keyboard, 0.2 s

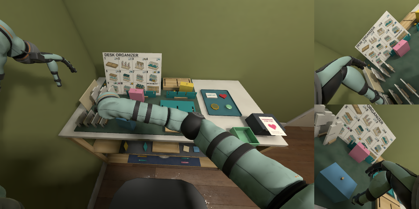R -137 436 329, 2 100 3, 29 -3 96, 66, tips 12 0 105, 18 78 105, 3 78 105. L -370 247 369, 0 100 0, -4 0 -100, 81, tips 13 10 103, 18 -89 104, 3 -89 105. Base. Camera 1386, 0 75 66, 100 0 0

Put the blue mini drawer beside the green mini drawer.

R> a28 f4 s1 k1 x1
